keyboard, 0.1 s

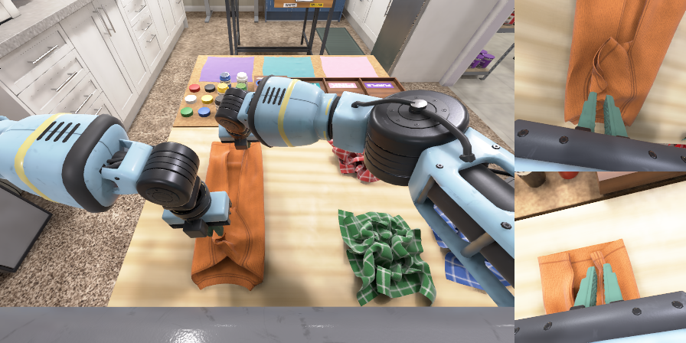R -39 461 458, 3 91 42, 100 -4 1, 12. L -94 443 174, 14 99 0, 99 -14 1, 13. Base. Head 0 53. Camera 1272, 0 80 61, 100 0 0

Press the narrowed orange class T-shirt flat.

R> d5 k1 j1 x4 L> d13 r1 j3 x5
